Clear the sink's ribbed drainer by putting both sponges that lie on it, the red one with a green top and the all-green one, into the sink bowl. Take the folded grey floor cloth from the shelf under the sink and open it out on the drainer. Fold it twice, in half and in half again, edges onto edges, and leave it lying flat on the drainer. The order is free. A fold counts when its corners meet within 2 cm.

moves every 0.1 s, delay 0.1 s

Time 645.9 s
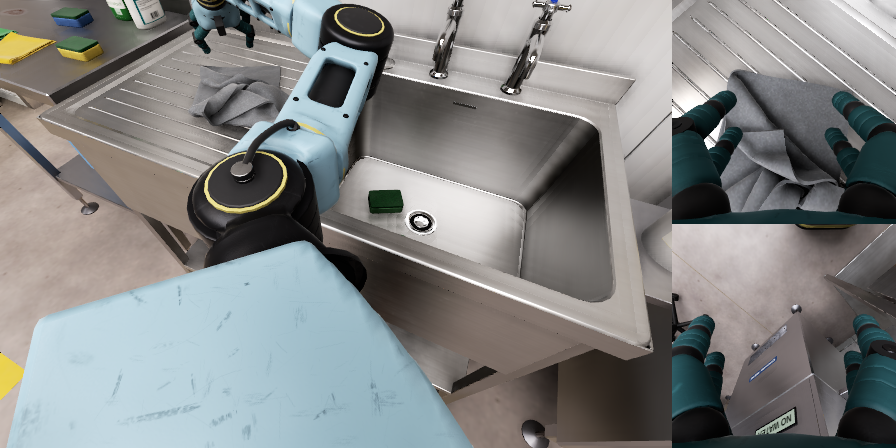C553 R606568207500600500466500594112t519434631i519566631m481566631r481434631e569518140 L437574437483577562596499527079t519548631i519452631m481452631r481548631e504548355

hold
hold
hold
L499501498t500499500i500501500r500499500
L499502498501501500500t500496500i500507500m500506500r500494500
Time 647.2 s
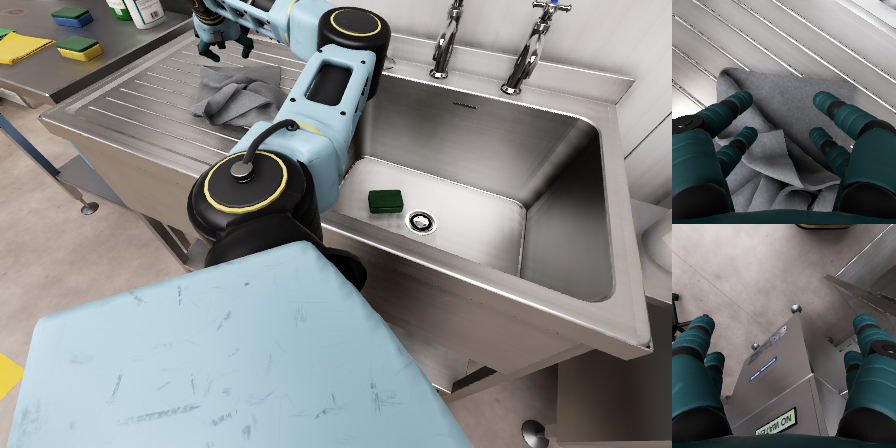C553 R606568207500600500466500594112t519434631i519566631m481566631r481434631e569518140 L437581436490575565598497519042t519528631i519470631m481471632r481529631e504549355

L498512498502503498500t500496500i500504500m500504500r500496500
L498512498t500495500i500505500m500506500r500495500
L499511498501502499500t500496500m500505500r500495500
L499511497t500499500i500501500m500502500r500498500
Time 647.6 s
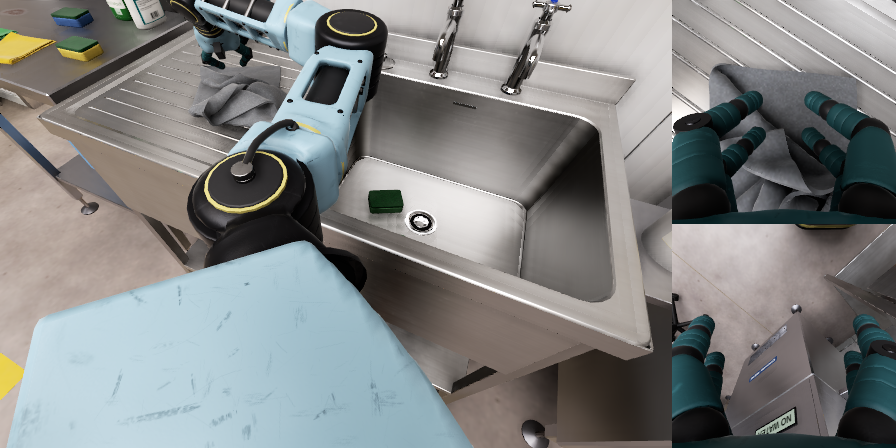C553 R606568207500600500466500594112t519434631i519566631m481566631r481434631e569518140 L437585436493574567599495516030t519523631i519476631m481477631r481523631e503549356

L499510497t500494499i500509498m500509498r500491498
L499510497500500500500t500499500i500501500m500501500r500499500
L499510498t500495499i500508498m500508498r500492498
L499509498t500501501i500498501m500498501r500502501
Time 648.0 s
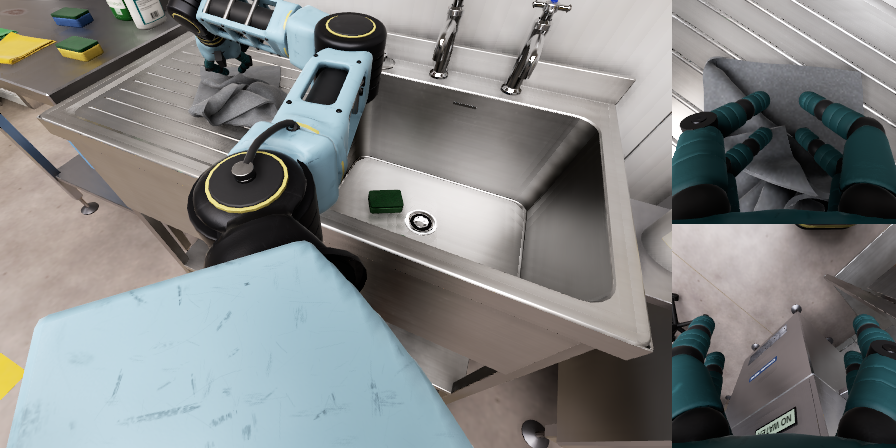C553 R606568207500600500466500594112t519434631i519566631m481566631r481434631e569518140 L437589436493574567599495516023t519520631i519481630m481482631r481518630e503550356

L500509498i500498501
L500509498m500496501r500504501
L500507498t500501500
L499505498
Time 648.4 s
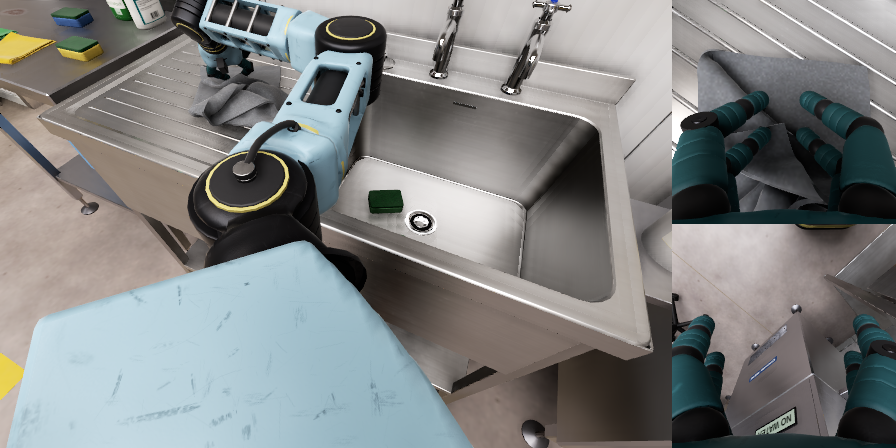C553 R606568207500600500466500594112t519434631i519566631m481566631r481434631e569518140 L437592435493574567599495516025t519521631i519479631m481480631r481520631e504551356

hold
hold
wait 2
L496499498
L492499497t500495500i500505500m500505500r500495500
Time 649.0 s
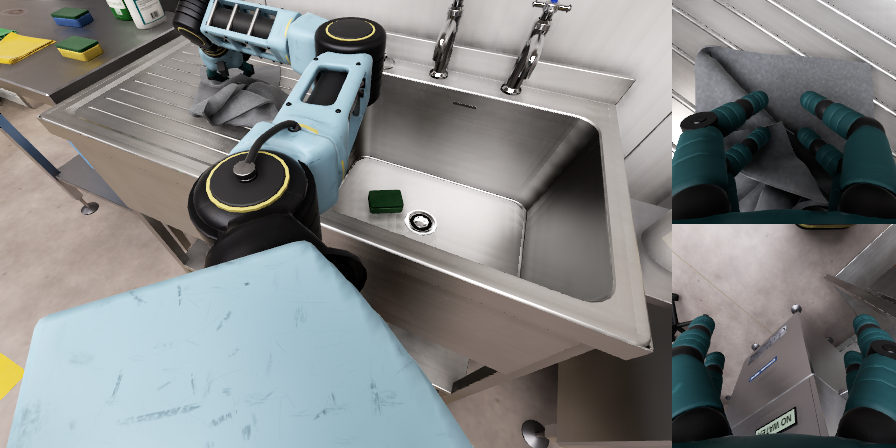C553 R606568207500600500466500594112t519434631i519566631m481566631r481434631e569518140 L437593435493574567599495516025t519521631i519479631m481479631r481521631e504551356

L492499497
L494499498t500495500i500505500m500505500r500495500
Lt500495500i500505500m500505500r500495500
Lt500495500i500505500m500505500r500495500
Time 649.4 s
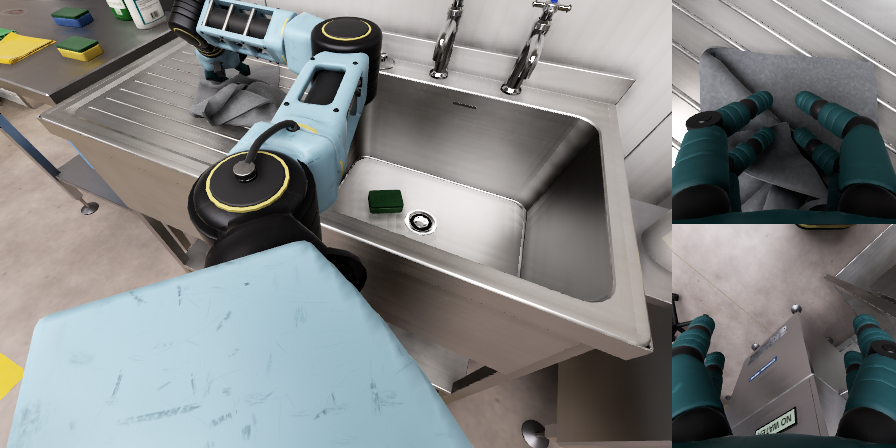C553 R606568207500600500466500594112t519434631i519566631m481566631r481434631e569518140 L435593435493574567599495516015t519516631i519484631m481485631r481516631e502551356

Lt500495500i500505500m500505500r500495500
Lt500495500i500505500m500505500r500495500
Lt500495500i500505500m500505500r500495500
Lt500495500i500505500m500505500r500494500
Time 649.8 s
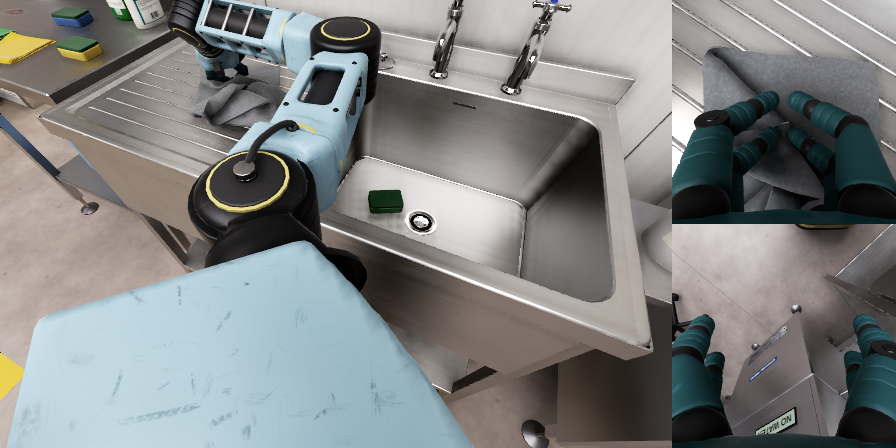C553 R606568207500600500466500594112t519434631i519566631m481566631r481434631e569518140 L435593435493574567599495516003t519509631i519490631m481490631r481511631e502551356

Lt500494500i500505500m500506500r500494500
Lt500494500i500506500m500506500r500494500
L500497499t500494500i500506500m500508499r500492499
L500494499t500496499i500506499m500505498r500493498
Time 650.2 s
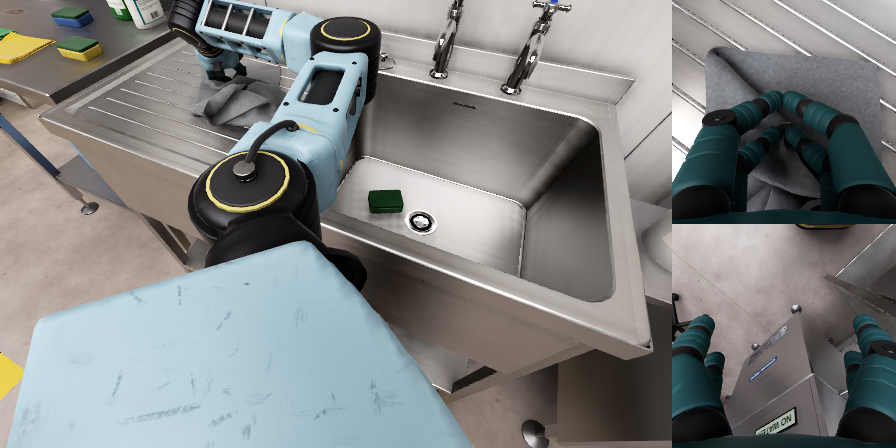C553 R606568207500600500466500594112t519434631i519566631m481566631r481434631e569518140 L435593435493574567599495516000t519505632i519492633m481492633r481509633e502551356

L500489500t500493496i500511495m500512495r500488495
L500485500t500488494i500518491m500519491r500481491
L500481501t500484491i500524486m500525486r500475486
L501479502t500483492m500526486r500474486
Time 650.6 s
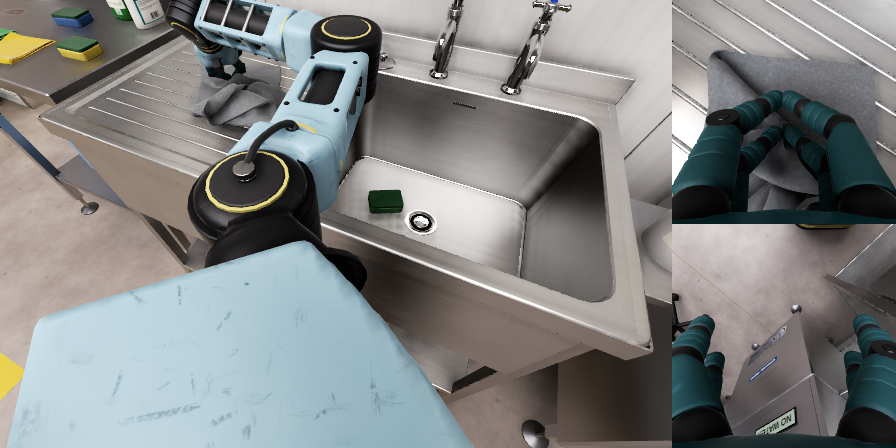C553 R606568207500600500466500594112t519434631i519566631m481566631r481434631e569518140 L435589435493574567599495516000t519504632i519493633m481492633r481508633e502550356

L503476504500499500500i500524487
L506474507500498501500t500484492r500475486
L508472510501497502500
L510472513502496503500
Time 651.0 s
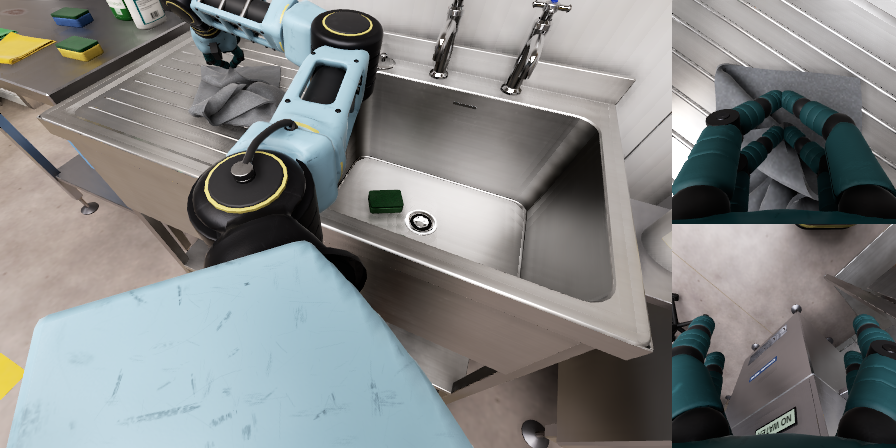C553 R606568207500600500466500594112t519434631i519566631m481566631r481434631e569518140 L436582437492574567598495517000t519503632i519493633m481493633r481507633e502549356

L512473515502495504500
L514476517502495504500
L516483518
L517490519
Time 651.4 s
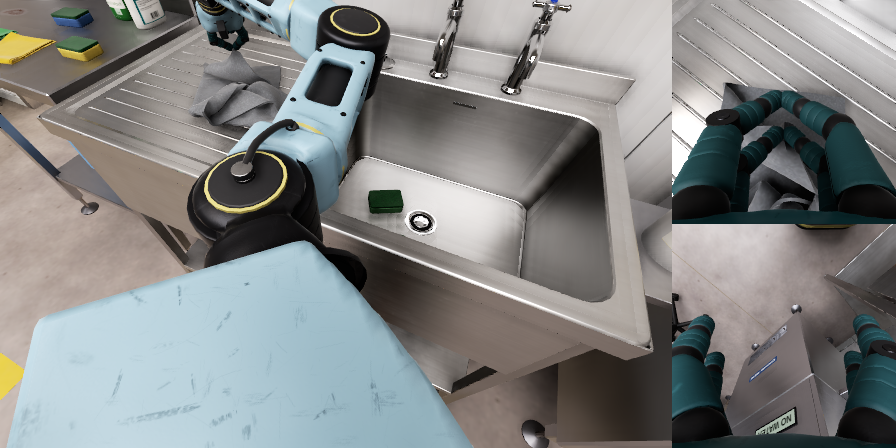C553 R606568207500600500466500594112t519434631i519566631m481566631r481434631e569518140 L440574442486573567598499522000t519503632i519493633m481493633r481507633e504549355

L517498518
L515502517
L512504513
L509503509
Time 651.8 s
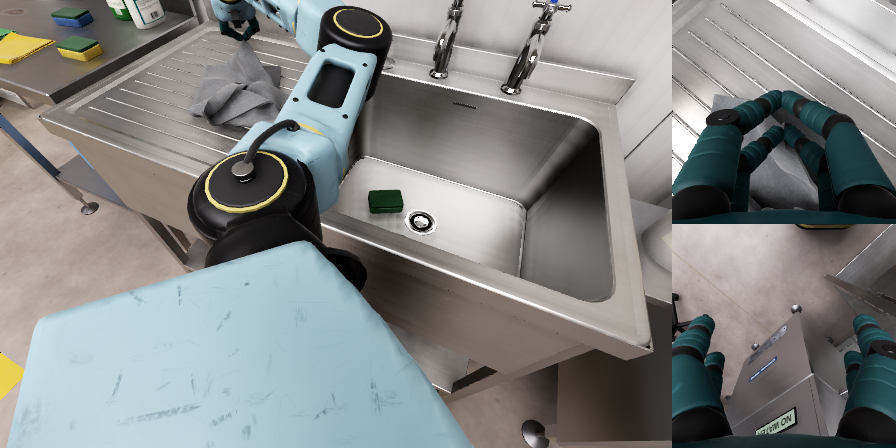C553 R606568207500600500466500594112t519434631i519566631m481566631r481434631e569518140 L445574448484572567597500523000t519503632i519493633m481493633r481507633e504549356

L505502504
hold
hold
L500499499
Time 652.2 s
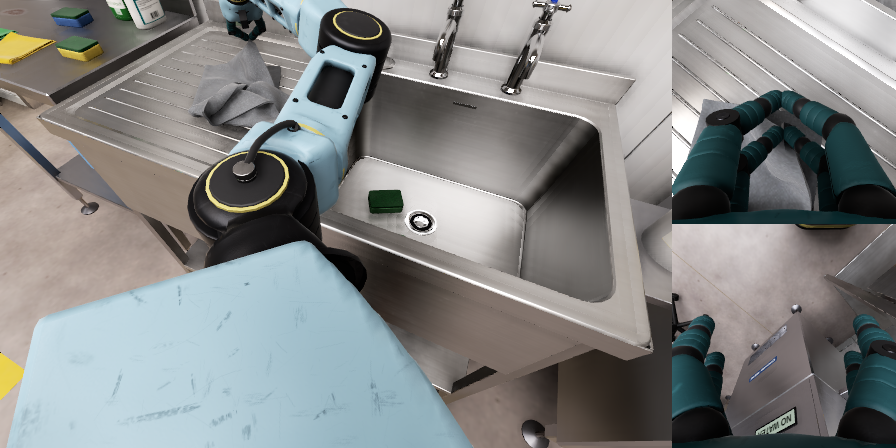C554 R606568204500600500466500594112t519434631i519566631m481566631r481434631e569518137 L447574447484572567597500523000t519503632i519493633m481493633r481507633e504549352

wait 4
L501501500
L503503502501501500500
L506507505501503500500
L509511508501505500500
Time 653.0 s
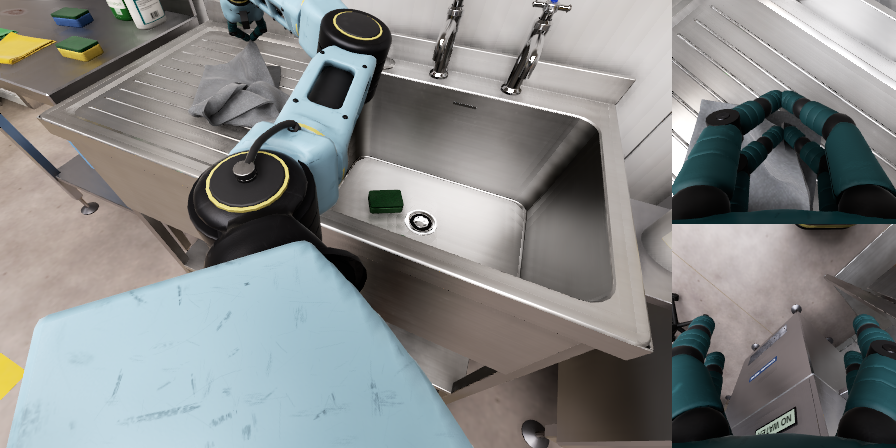C553 R606568207500600500466500594112t519434631i519566631m481566631r481434631e569518140 L448575451485572568598500522000t519503632i519493633m481493633r481507633e504550355

L511515510501506500500
L513517511502506500500
L512517510502505501500
L511516509
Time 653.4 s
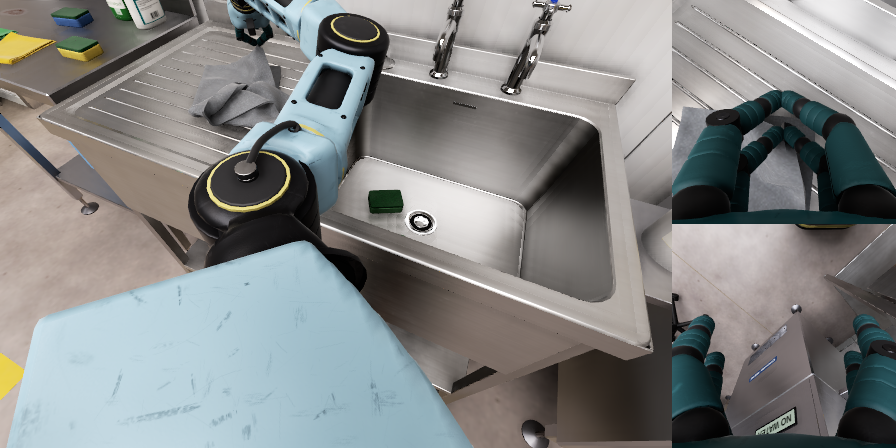C553 R606568207500600500466500594112t519434631i519566631m481566631r481434631e569518140 L451580454489571569599500516000t519503632i519493633m481493633r481507633e503551356

L510515507500502500500
L508515506
L507515505
L507515504
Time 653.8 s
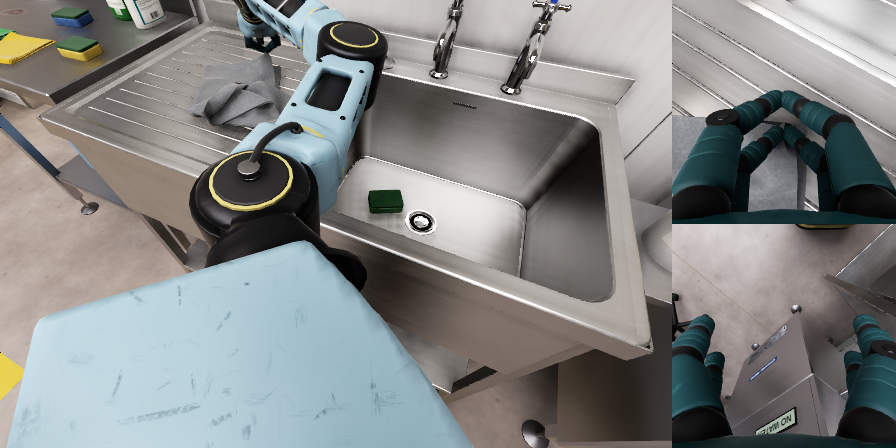C554 R606568204500600500466500594112t519434631i519566631m481566631r481434631e569518137 L455585453490571570599500514000t519503632i519493633m481493633r481507633e503553352

L506514504
L507514503
L505511503
L503508502
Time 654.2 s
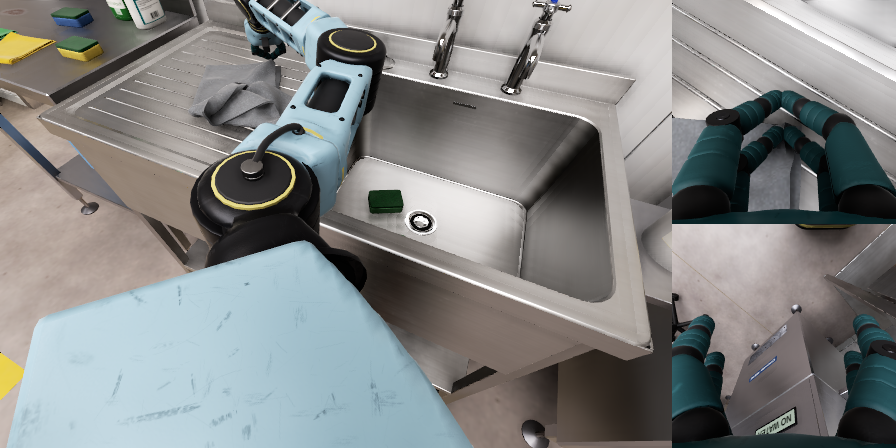C554 R606568204500600500466500594112t519434631i519566631m481566631r481434631e569518137 L457589455490571570599500514000t519503632i519493633m481493633r481507633e503554352

hold
hold
hold
L500499498
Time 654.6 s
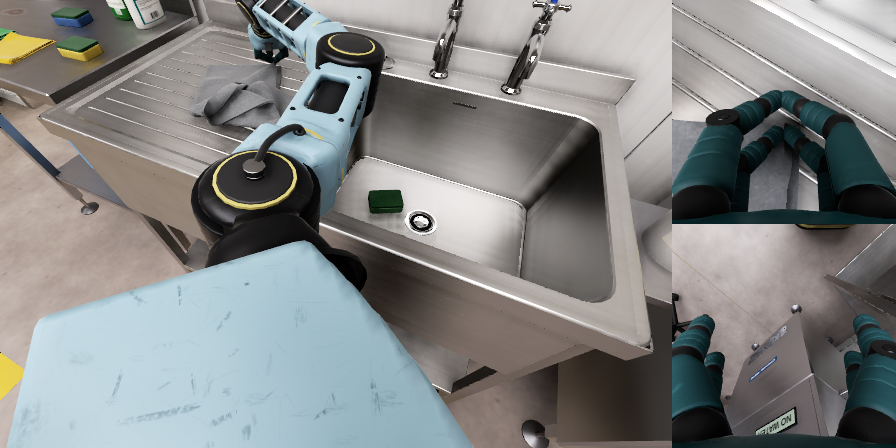C554 R606568204500600500466500594112t519434631i519566631m481566631r481434631e569518137 L457591456490571570599500514000t519503632i519493633m481493633r481507633e503555352

hold
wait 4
L500501499
L500503499
L500505499
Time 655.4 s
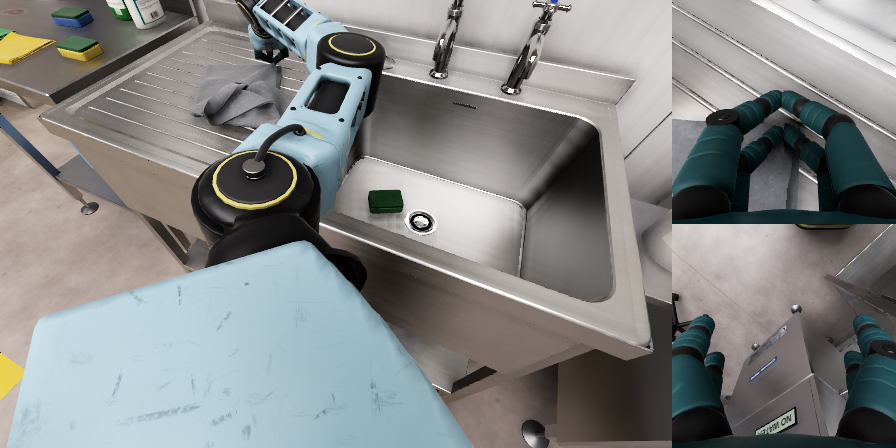C553 R606568207500600500466500594112t519434631i519566631m481566631r481434631e569518140 L457592459490571570599500514000t519503632i519493633m481493633r481507633e503556356

L501506499
hold
hold
hold
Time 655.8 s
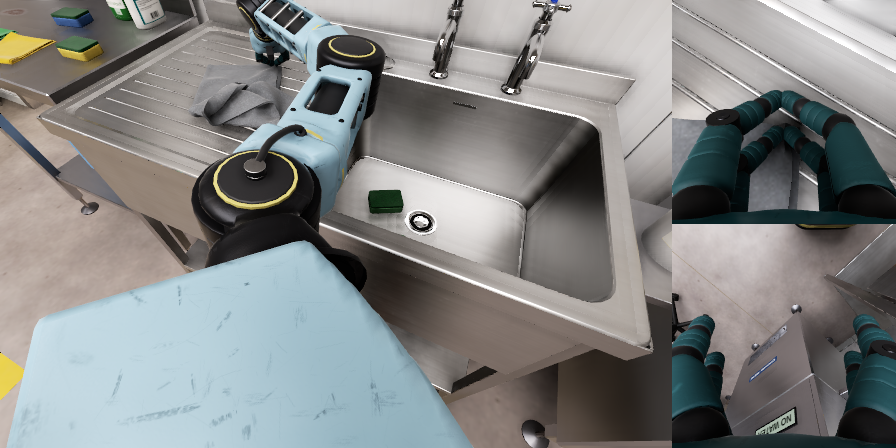C553 R606568207500600500466500594112t519434631i519566631m481566631r481434631e569518140 L458594459490571570599500514000t519503632i519493633m481493633r481507633e503556356

hold
Lt500486492i500522487m500523487r500477487
Lt500496496i500511493m500511493r500489493
Lt500510498i500495497m500495497r500505497
Lt500516499i500487498m500487498r500513498
L499499499501500500500i500487500m500486499r500514499
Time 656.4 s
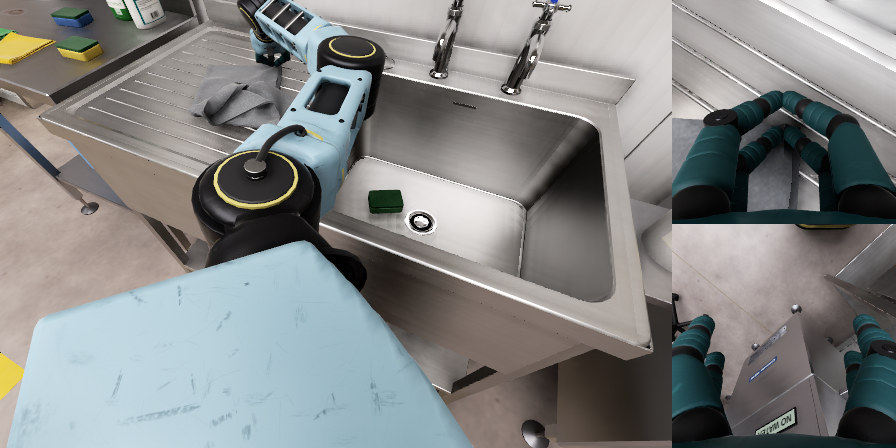C553 R606568207500600500466500594112t519434631i519566631m481566631r481434631e569518140 L458594459490571570599500514000t519508630i519492631m481491631r481509631e503556356

hold
Lm500496500r500504500
hold
hold
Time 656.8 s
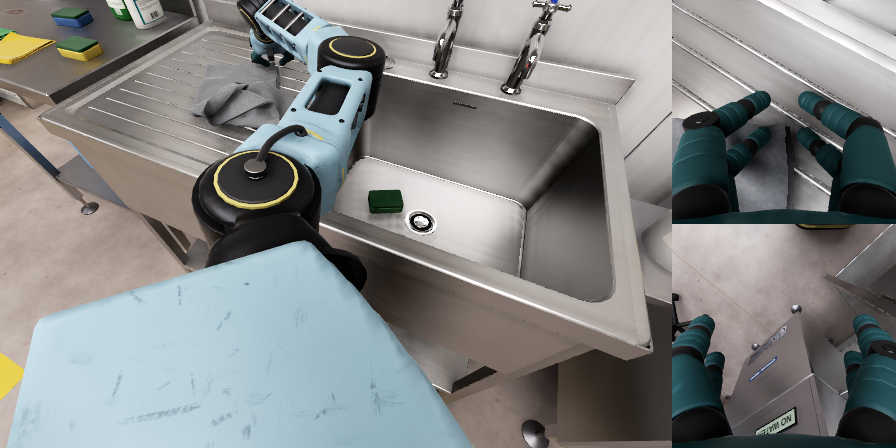C554 R606568204500600500466500594112t519434631i519566631m481566631r481434631e569518137 L458593456490570570599500514023t519520631i519480631m481480631r481520631e503556352

L499496498
L499491498
L499484498
L499479498500501500500
L498475496
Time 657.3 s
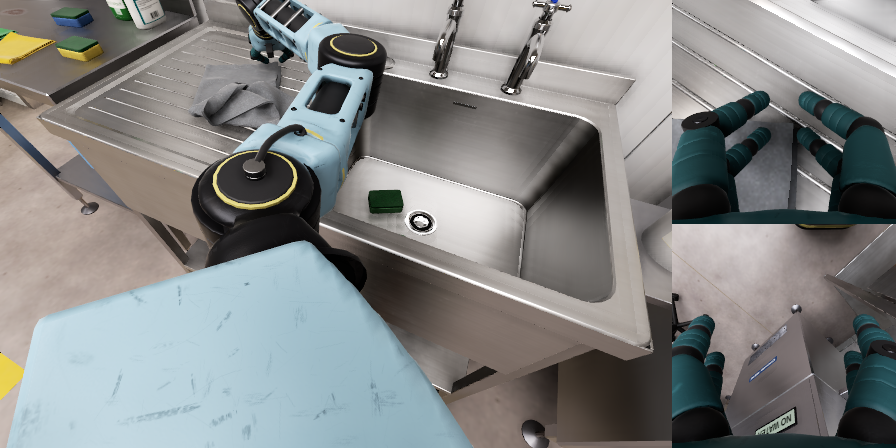C554 R606568204500600500466500594112t519434631i519566631m481566631r481434631e569518137 L458590456490570570599500514023t519520631i519480631m481480631r481520631e504554352

L496474494t500505500i500495500m500495500r500505500
L494474489498500500500
L491474484497500500500t500509500i500490500m500491500r500509500
L489475479496501499500t500507500m500492500r500507500
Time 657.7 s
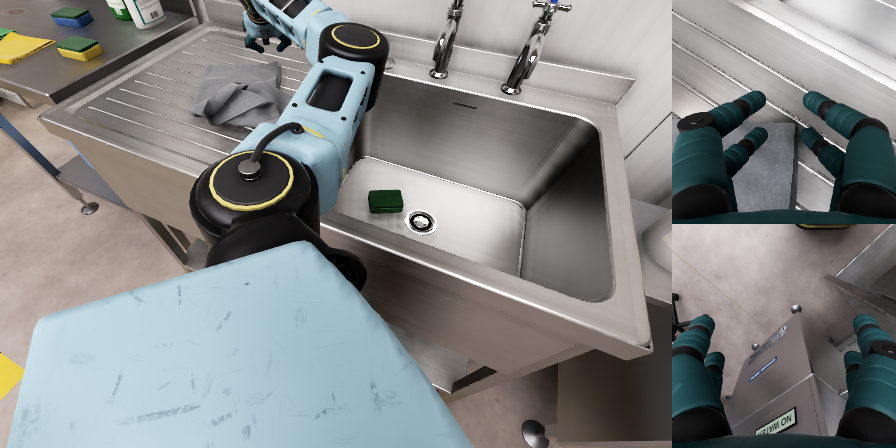C554 R606568204500600500466500594112t519434631i519566631m481566631r481434631e569518137 L456582453491572569599500513034t519525631i519475631m481475631r481525631e504551352

L487476476495501499500t500508500i500491500m500491500r500508500
L486478474495501499500t500508500i500492500m500492500r500508500
L485479474495501499500t500508500i500491500m500492500r500509500
L486479474495500499500t500510500i500490500m500490500r500511500
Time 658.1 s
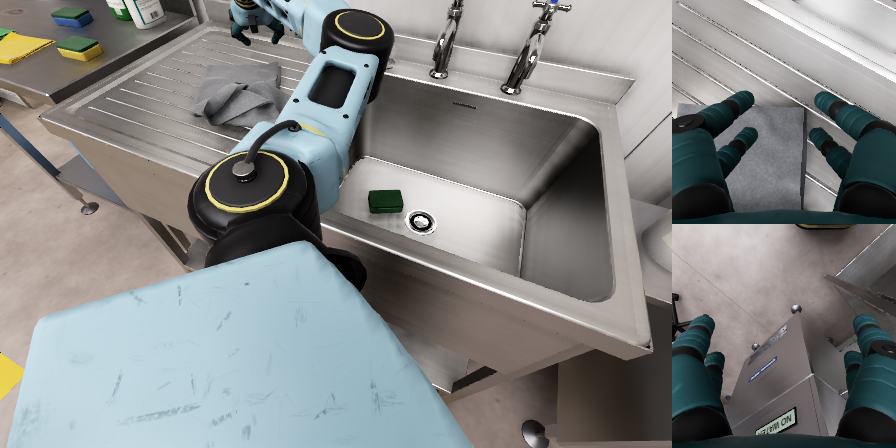C553 R606568207500600500466500594112t519434631i519566631m481566631r481434631e569518140 L452576449492575566599500512054t519536631i519465631m481465631r481535631e505549355

L487481477495500499500i500492500
L490485481496500500500
L492490487497501500500
L495494492
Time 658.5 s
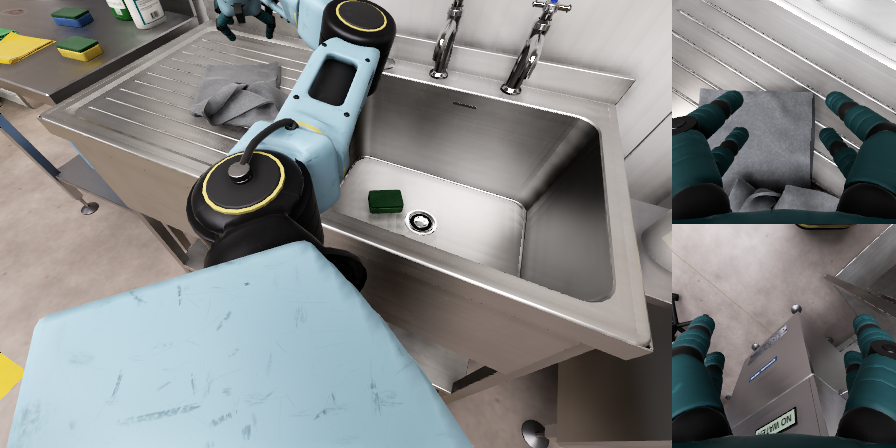C553 R606568207500600500466500594112t519434631i519566631m481566631r481434631e569518140 L449571443493578562599500512069t519543631i519458631m481458631r481543631e505546355

L497497496499500500500
hold
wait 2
L499498494t500502500i500498500m500498500r500502500
L498498488t500505500i500494500m500494500r500505500
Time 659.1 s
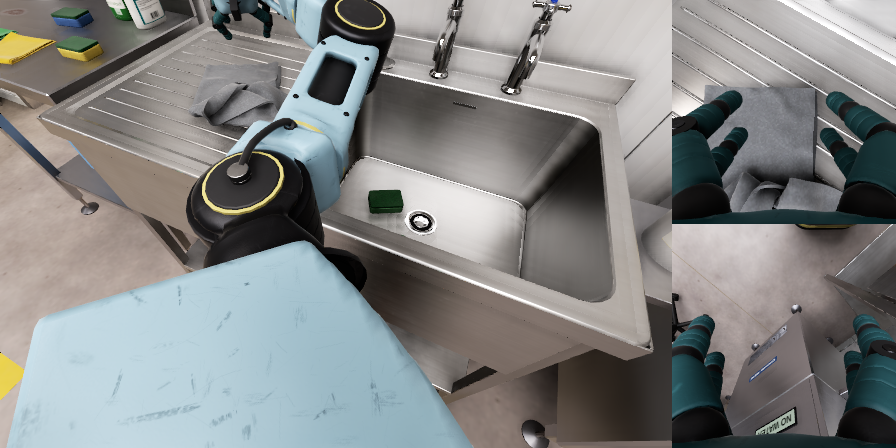C553 R606568207500600500466500594112t519434631i519566631m481566631r481434631e569518140 L449571442493578562599500512069t519543631i519457631m481458631r481543631e504546355

L497496477499500500500t500505500r500505500
L495495467498500499500t500505500i500495500m500495500r500505500e514503495
L494494457497500499500t500506500i500494500m500493500r500507500
L493494451497500499500
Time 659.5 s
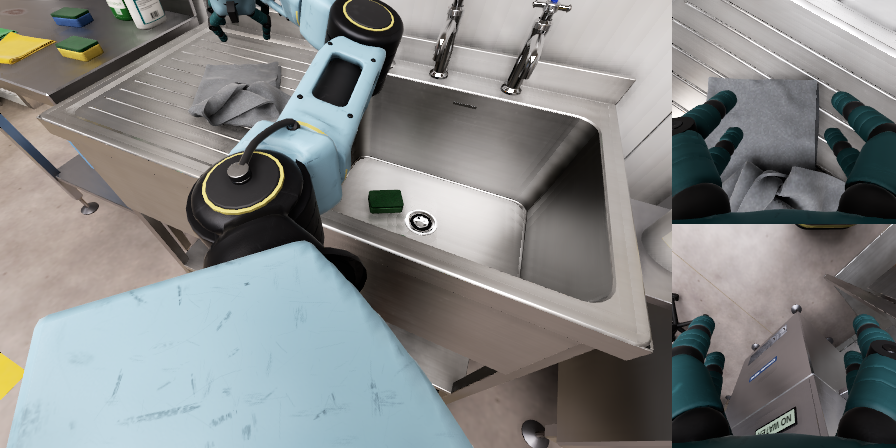C554 R606568204500600500466500594112t519434631i519566631m481566631r481434631e569517137 L448569432493579561599500512081t519549631i519452631m481452631r481548631e508545350

L493494448496500499500t500508500i500491500m500491500r500509500
L493494447496500499500t500505500i500494500m500495500r500505500
L493494449496499499500t500509500i500490499m500490500r500510500
L494494453496500500500t500507500
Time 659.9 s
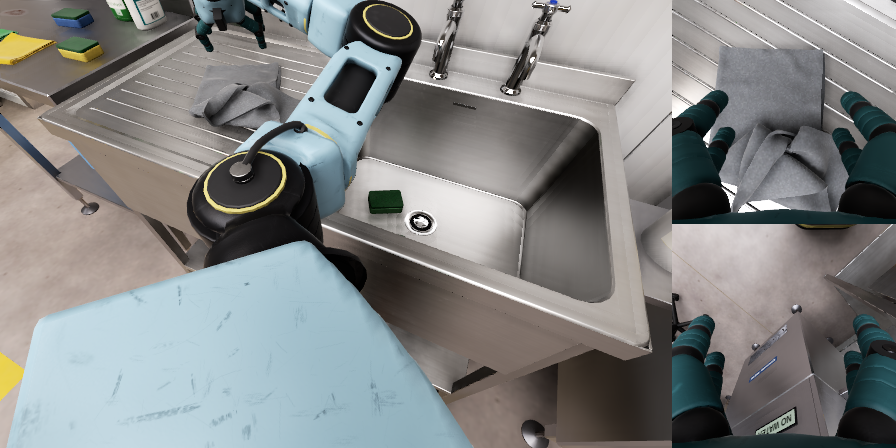C553 R606569207500600500466500594112t519434631i519566631m481566631r481434631e569518140 L446569420493581559599500512097t519557631i519444632m481444631r481556631e513547352

L495495463i500495500
L496497473497500500500
L497498484i500499500
hold
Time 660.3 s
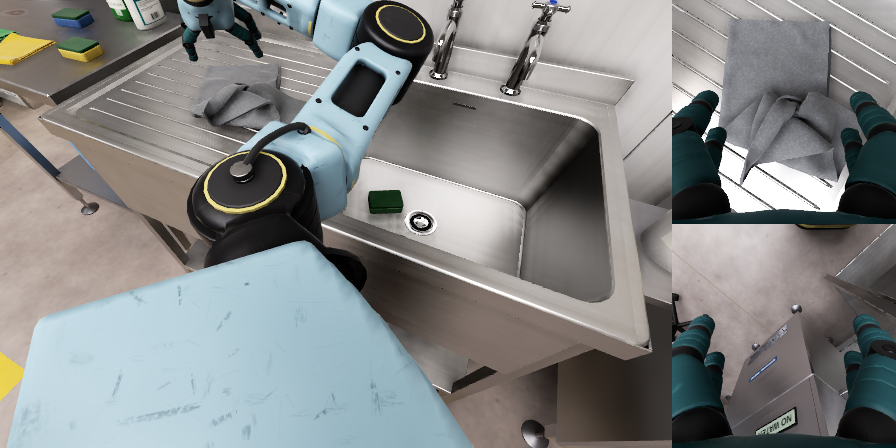C553 R606567204500600500466500594112t519434631i519566631m481566631r481434631e568517138 L445566406493582556599500512109t519563631i519437631m481437631r481563631e515545348

hold
hold
hold
L498501497t500499500i500501500m500502500r500499500
L497502495501500500500t500495501i500507502m500508502r500493502
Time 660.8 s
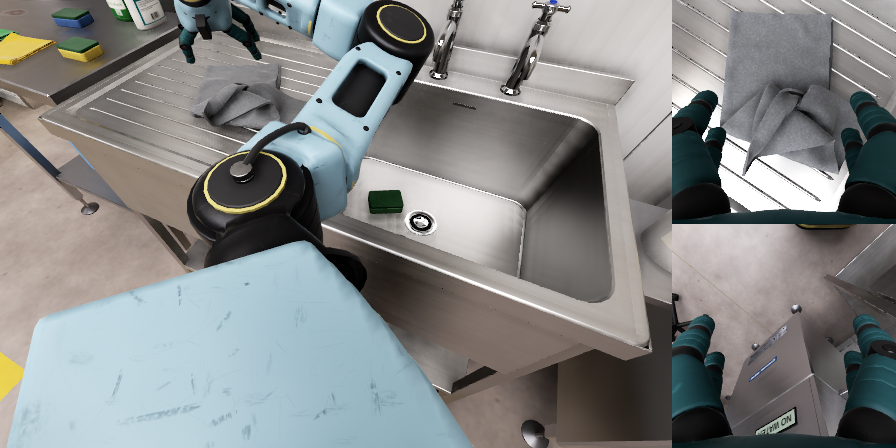C553 R606567204500600500466500594112t519434631i519566631m481566631r481434631e569517138 L445566405493583556599500512109t519563631i519437631m481437631r481563631e515545348

L495504492502501500500t500495500i500505500m500505500r500495500
L493506490503502500500t500490500i500510500m500510500r500490500
L491508488503502500500t500498501i500503501m500504501r500497501
L489509486503502500500t500493501i500511501m500511501r500489501
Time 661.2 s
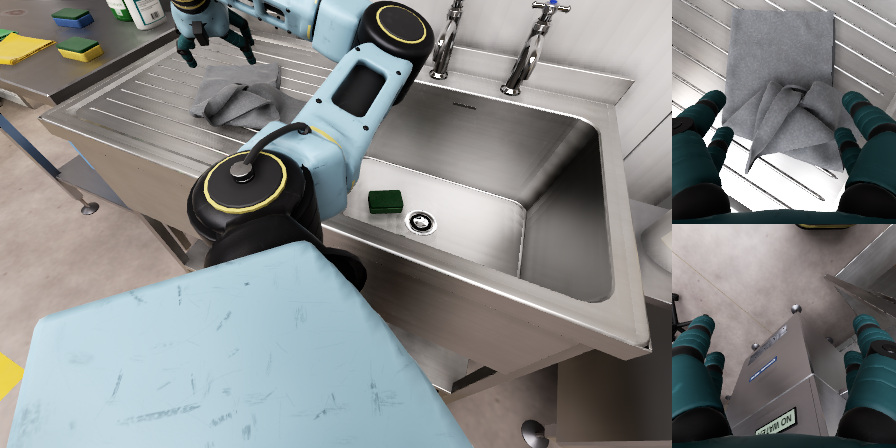C553 R606567204500600500466500594112t519434631i519566631m481566631r481434631e568517138 L443567403494581558599500510093t519555632i519446632m481446632r481555632e515545348

L489510485503502500500t500491499i500508499m500508499r500492499
L489509485504502500500t500492499i500508499m500508499r500492499
L489509486504502500500t500491499i500508499m500508499r500492499
L489510486503502500500t500499500i500501500m500502500r500499500
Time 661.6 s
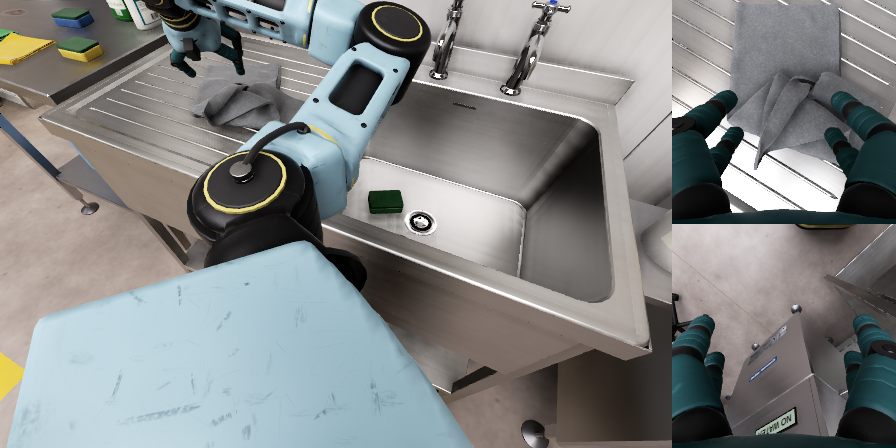C553 R606567204500600500466500594112t519434631i519566631m481566631r481434631e569517138 L440570399495579561600500508074t519545631i519455632m481455631r481546632e514545349

L489510485503502500500t500494500i500509500m500509500r500491500
L489510485503503500500t500491500i500509500m500509500r500491500
L489510485504503500500t500489500i500511500m500511500r500489500e493507504
L489510486t500488500i500511500m500512500r500489500e489517506
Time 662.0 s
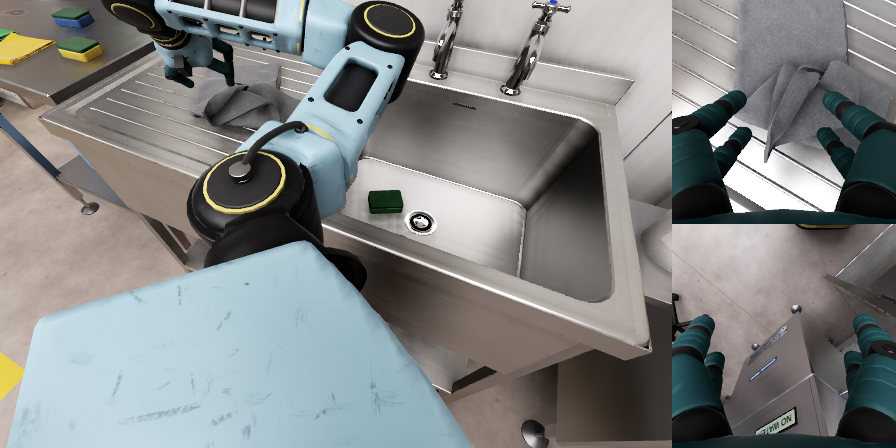C553 R606567204500600500466500594112t519434631i519566631m481566631r481434631e569517138 L437574394497577564600500505056t519536631i519464632m481464631r481537632e512545350

L490511488503502500500t500488500i500512500m500511500r500488500e489524507
L491512490503502500500t500497499i500504499m500504499r500496499e488530505
L492513492t500493498i500512497m500511497r500488497e489527504
L494513494t500497499i500504499m500504499r500496499e493524502
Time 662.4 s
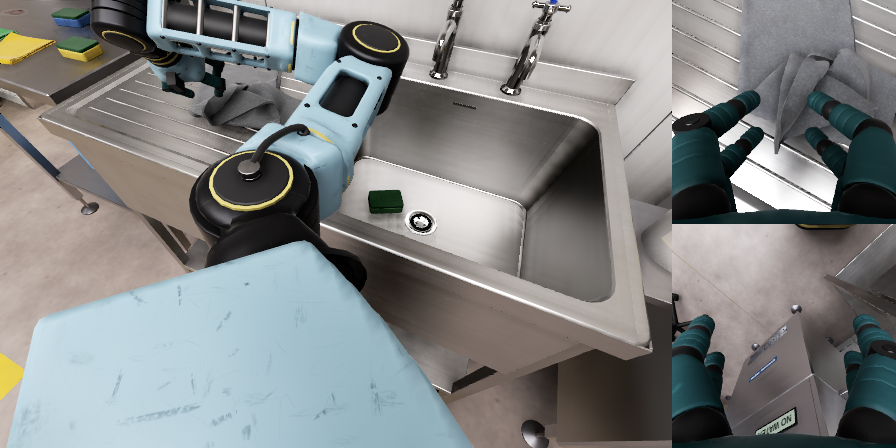C553 R606569207500600500466500594112t519434631i519566631m481566631r481434631e569519140 L433579393498575567600500504036t519527630i519474631m481474631r481527631e509555354

L495513495t500493499i500510498m500510498r500490498e497519500
L497514496t500500501i500502500m500501500r500498500e499516499
L497515497t500495499i500509498m500509498r500491498e499513499
L498515498t500502501i500496501m500495501r500504501e498512499
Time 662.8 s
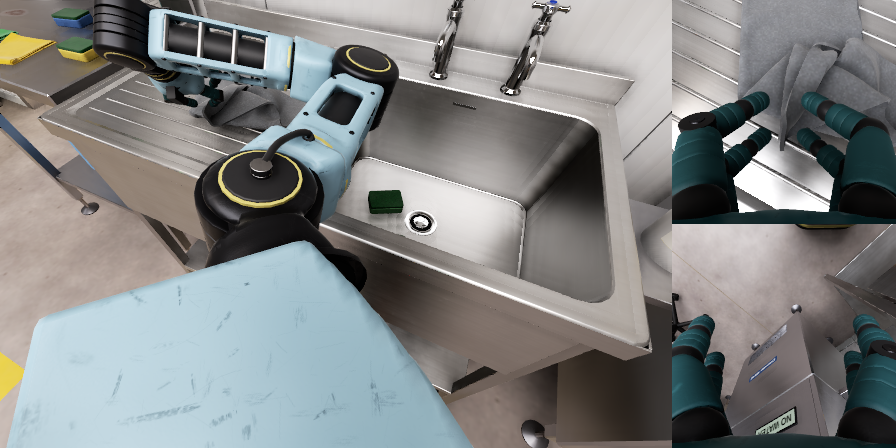C553 R606569207500600500466500594112t519434631i519566631m481566631r481434631e569519140 L432584392498574567600499503024t519522630i519481630m481481629r481519630e507560354

L498514499m500495502e498512499
L498513499r500506502e501513498
L498510499
L498508498
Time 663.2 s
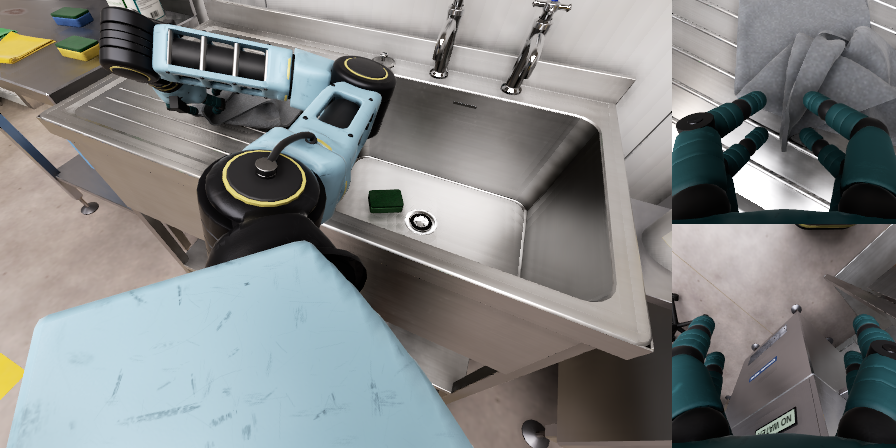C553 R606568207500600500466500594112t519434631i519566631m481566631r481434631e569518140 L432587392498574567600499503030t519524631i519477631m481477631r481524631e507563354

Lm500499500
hold
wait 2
Lt500495500i500504501m500505500r500495500
hold
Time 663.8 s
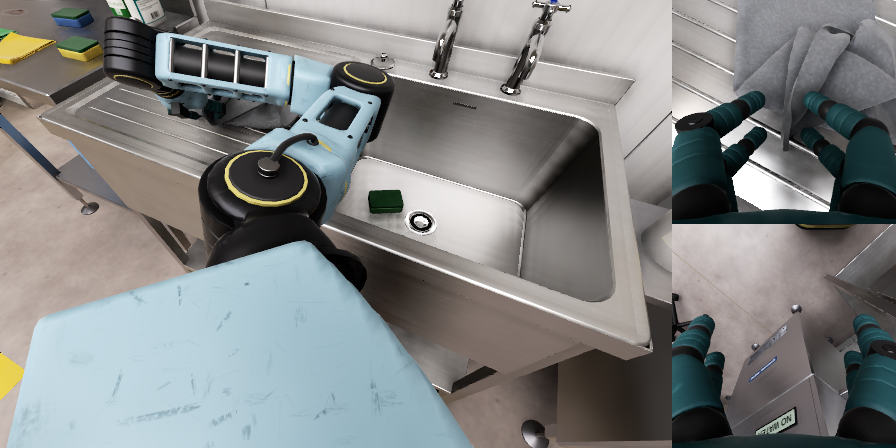C553 R606568207500600500466500594112t519434631i519566631m481566631r481434631e569518140 L432589392498574567600500503030t519524631i519477631m481476631r481524631e507564354

Lt500495500i500504500m500505500r500495500
Lt500495500i500505500m500505500r500495500
Lt500495500i500506500m500505500r500495500
Lt500495500m500505500r500495500
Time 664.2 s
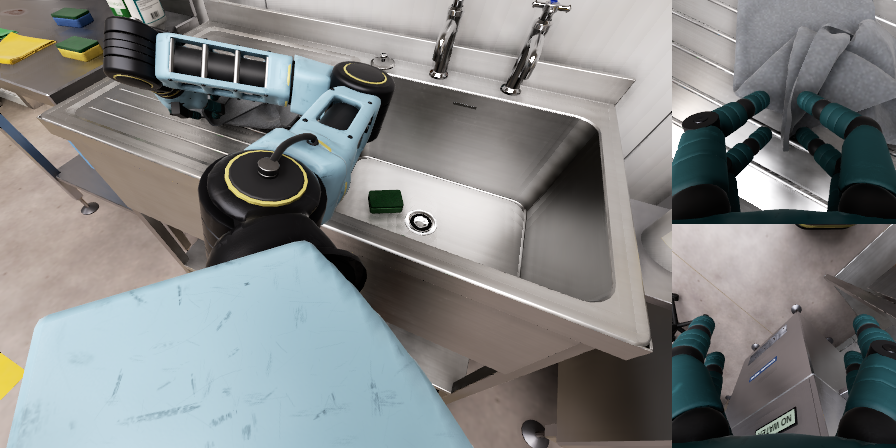C553 R606568207500600500466500594112t519434631i519566631m481566631r481434631e569518140 L432589392498574567600500503018t519517631i519482631m481482631r481518631e507564354

Lt500495500i500505500m500505500r500495500
Lt500495500i500506500m500505500r500495500
Lt500495500i500506500m500505500r500495500
Lt500495500i500506500m500505500r500495500
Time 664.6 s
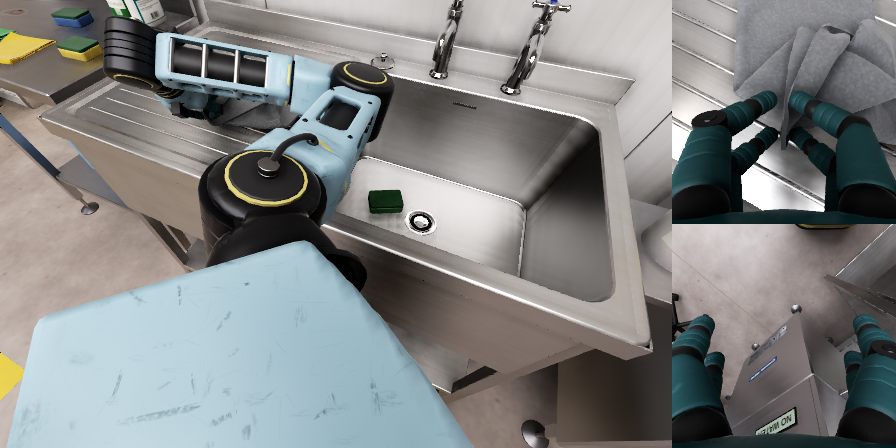C553 R606568207500600500466500594112t519434631i519566631m481566631r481434631e569518140 L432589392498574567600500503006t519510631i519488631m481488631r481512631e507564354

Lt500495500i500506500m500505500r500495500
Lt500495500i500506500m500506500r500494500
Lt500495500i500506500m500506500r500494500
Lt500494500i500507499m500508499r500492499
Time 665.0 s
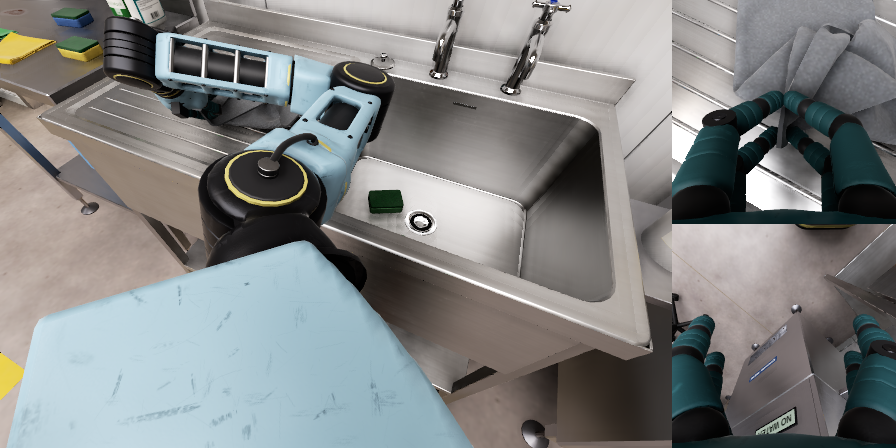C553 R606568207500600500466500594112t519434631i519566631m481566631r481434631e569518140 L432589392498574567600500503000t519506632i519493632m481491633r481509633e507564354

Lt500496498i500507497m500508497r500493497
Lt500490495i500516492m500516492r500484492
Lt500485492i500523488m500524488r500476488
Lt500484491i500525486m500526486r500474486
L500498500t500484492
L500495501
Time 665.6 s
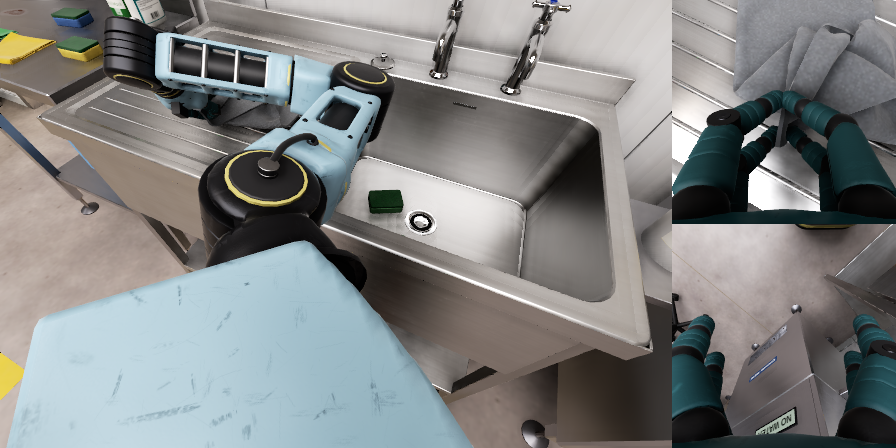C553 R606568207500600500466500594112t519434631i519566631m481566631r481434631e569518140 L432589392498574567600500503000t519504632i519494633m481492633r481508633e507564354

L501490503
L501484505
L502479508
L503474509
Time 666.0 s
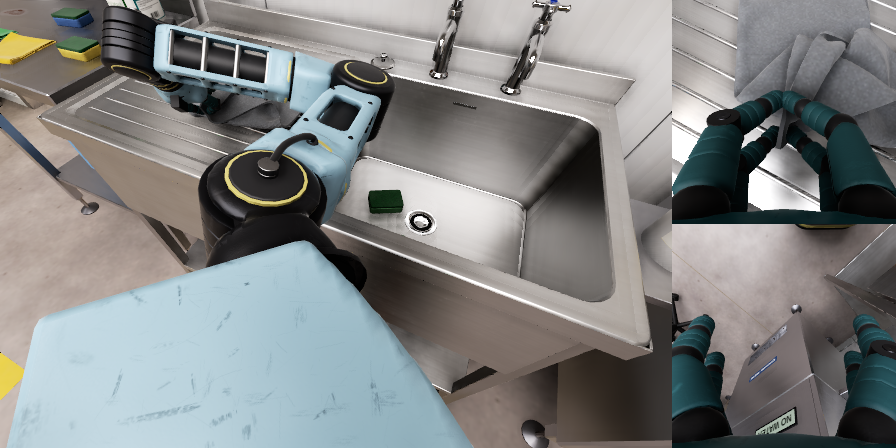C553 R606568207500600500466500594112t519434631i519566631m481566631r481434631e569518140 L432585394498575567600500503000t519504632i519494633m481492633r481508633e507564354

L503473511
L504473512
L504473516500499500500
L507472521501498500500
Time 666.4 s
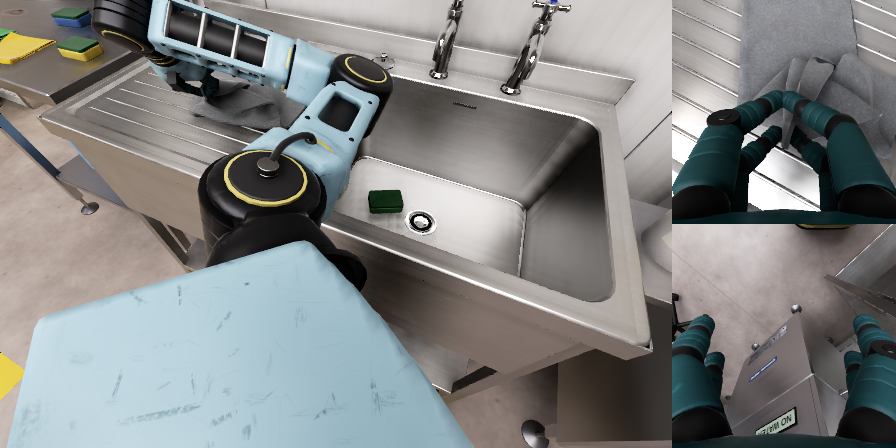C553 R606568207500600500466500594112t519434631i519566631m481566631r481434631e569518140 L434577398498575566600500503000t519504632i519494633m481492633r481508633e505562354

L508471527501497500500
L510472531501496500500
L511473534501496500500
L512475535501496500500
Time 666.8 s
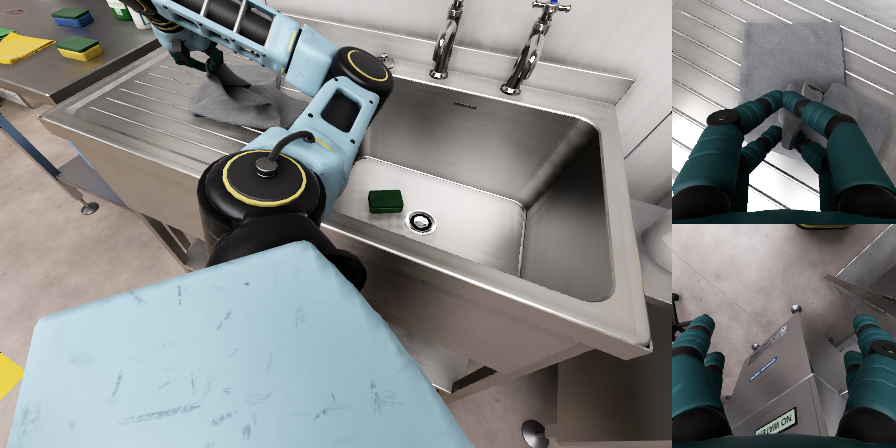C553 R606568207500600500466500594112t519434631i519566631m481566631r481434631e569518140 L436568407495575566600500507000t519504632i519494633m481492633r481508633e505560355

L513478536501496500500
L513482538501496500500
L514487538501497500500
L514492538
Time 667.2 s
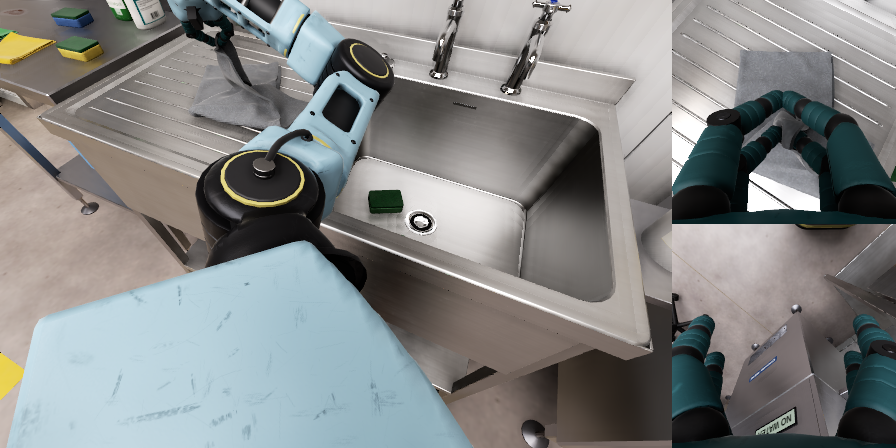C553 R606568207500600500466500594112t519434631i519566631m481566631r481434631e569518140 L441562419493575566599500511000t519504632i519494633m481492633r481508633e505558355

L514498536
L514502535
L515507534
L515509534
